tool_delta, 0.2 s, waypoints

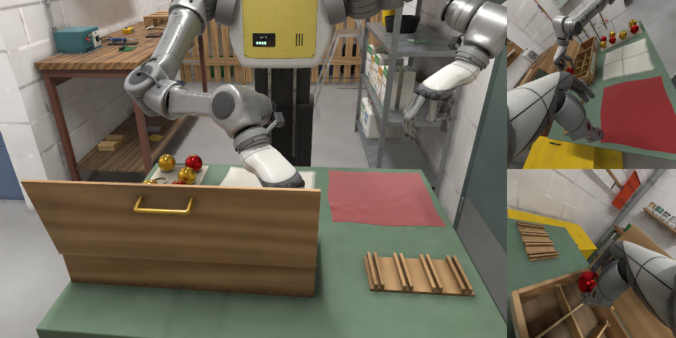R 50 418 579, 11 98 -13, 50 -17 -85, 29, tips 13 18 134, 17 78 135, 7 49 67, -11 47 60. L 370 338 805, 0 100 0, 93 0 36, 68, tips 12 -9 134, 26 -93 136, 7 -93 135, -11 -44 71. Base. Camera 539, -1 47 88, 100 3 0

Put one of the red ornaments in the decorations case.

R498510522498500501485t500512498i501489498m500500500r500499501 L500500500500500500501t500500500i500500500m500500500r500500500 B500500500
